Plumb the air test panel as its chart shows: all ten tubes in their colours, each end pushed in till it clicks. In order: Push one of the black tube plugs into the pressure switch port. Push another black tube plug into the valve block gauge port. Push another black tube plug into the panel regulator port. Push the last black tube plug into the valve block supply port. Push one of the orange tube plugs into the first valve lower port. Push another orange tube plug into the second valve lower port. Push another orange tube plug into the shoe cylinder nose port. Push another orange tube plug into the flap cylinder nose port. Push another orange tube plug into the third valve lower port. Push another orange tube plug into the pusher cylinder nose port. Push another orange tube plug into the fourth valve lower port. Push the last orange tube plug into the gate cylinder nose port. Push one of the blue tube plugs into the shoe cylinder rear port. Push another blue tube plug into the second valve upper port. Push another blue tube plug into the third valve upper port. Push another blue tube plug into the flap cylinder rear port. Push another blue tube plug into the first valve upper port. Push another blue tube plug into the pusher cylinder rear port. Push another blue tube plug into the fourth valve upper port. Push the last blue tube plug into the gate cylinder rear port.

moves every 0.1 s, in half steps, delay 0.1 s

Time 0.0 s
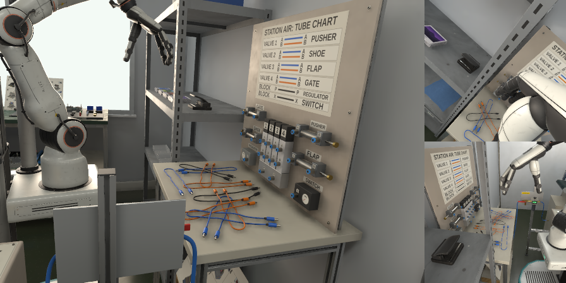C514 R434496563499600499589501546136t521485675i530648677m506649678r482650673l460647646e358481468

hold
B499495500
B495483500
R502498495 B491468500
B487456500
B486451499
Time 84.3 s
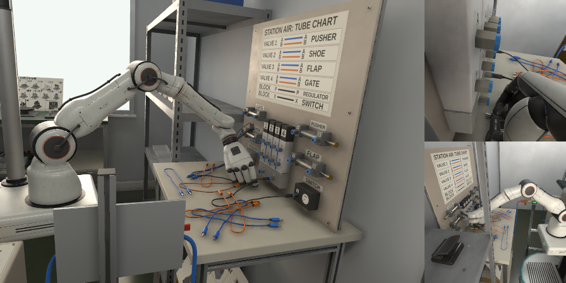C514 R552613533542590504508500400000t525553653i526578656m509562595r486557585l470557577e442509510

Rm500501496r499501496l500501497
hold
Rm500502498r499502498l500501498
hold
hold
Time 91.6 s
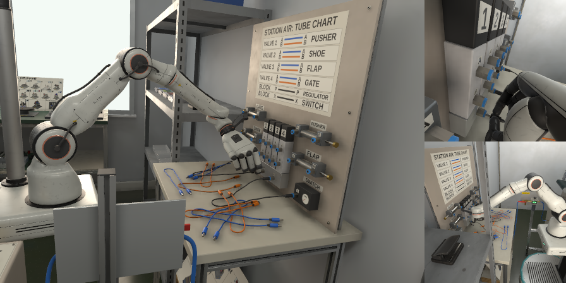C514 R551600532540592504532490406000t525553654i526578656m509564589r486562579l469559572e435500505

hold
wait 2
R502498499
hold
R502498499
R503498501t502511495i502490495
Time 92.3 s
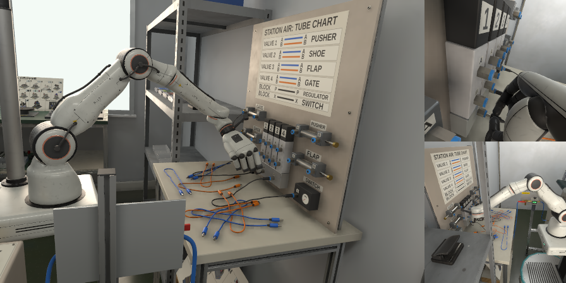C514 R551600533540592504532490406000t525553654i526578656m509564589r486562579l469559572e435500505

R503498503t502513494i502488494
R506498504t503515492i503486492
R508498505t503517492i503484491
R511498506t504518491i504483490
R510498505
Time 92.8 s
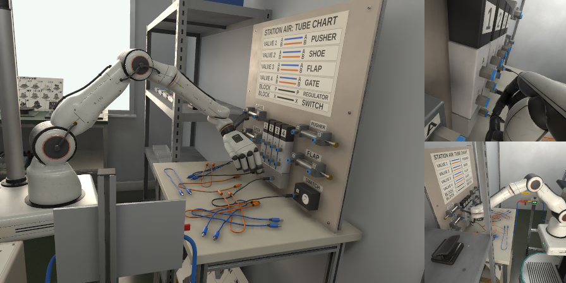C514 R552600533540592504532490406000t525554654i526578656m509564589r486562579l469559572e436501506

R513498506
R515498507
R518498508t503517491i504482490
R520500507
hold
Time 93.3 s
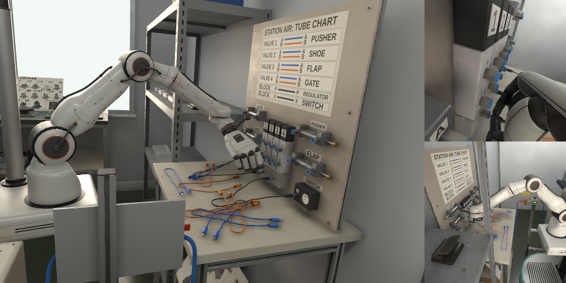C514 R554600534540592504532490406000t523554654i526578656m509564589r486562579l469559572e437502506

hold
hold
hold
hold
R506498504
R501498502
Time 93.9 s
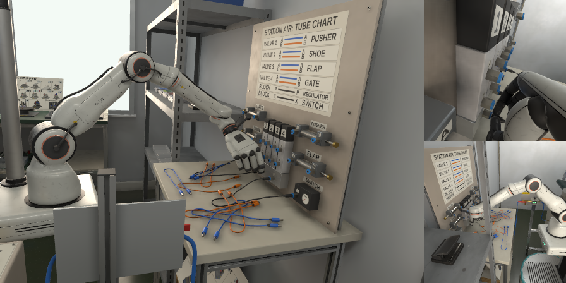C514 R554600534540591504532490406000t523554654i526578656m509564589r486562579l469559572e437502506

R496498500
R492496497
hold
hold
Rt502514493i503487492
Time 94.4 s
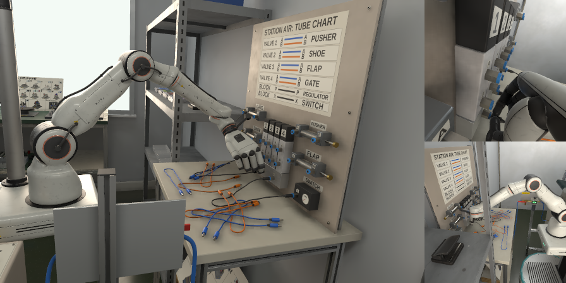C514 R554600534540592504532490406000t524554655i526578657m509564589r486562579l469559572e437501506

Rt501505498i501495498
R497498499t500499500i500501500
hold
Rt500498500i500502500
Rt500497500i500502500
R493494498t500494500i499506499m500499503r500499502l500499502
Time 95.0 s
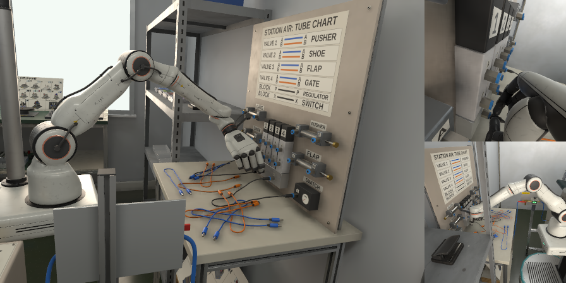C514 R554600534540592504532490406000t524552655i526580657m509564589r486562579l469559572e437501506

R486486497t500492500i498510499m500499508
R474476493500498500500t500495500i499507500m500497510r500497508l501497507
R462470489500494500500m500499510r500498505l501498505
R455464487501486504500m500500508r500498509l501497505
R453464484501476508500t501499500i500501500m500500503r500499507l501498504
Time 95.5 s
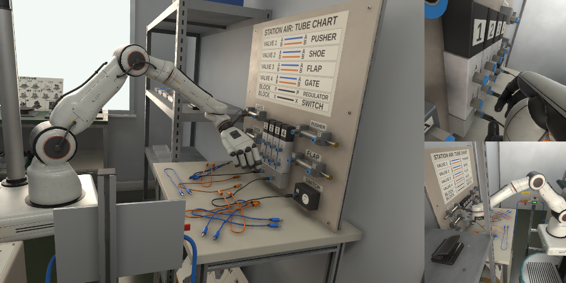C514 R547595532540592506536490407010t524544655i525590657m509561601r486558586l469556578e429493501

R445488468501470513500t500495500i499504500m500501503r500499506
R435520452501468515500l501500502
R432546451501468515500l500501502
R442556460501470513500
R472556477502478510500l500501502
